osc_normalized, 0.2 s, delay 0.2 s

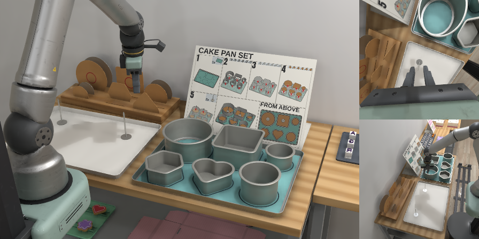R 521 -49 1042, 6 3 -100, -91 -40 -6, 22. Base. Camera -776 -733 1736, 81 33 -49, 36 -93 -3

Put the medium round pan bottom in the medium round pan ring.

[0.155, 0.020, -0.020, 0.001, 0.001, -0.078, 0.60, 0.000, 0.000, 0.000]
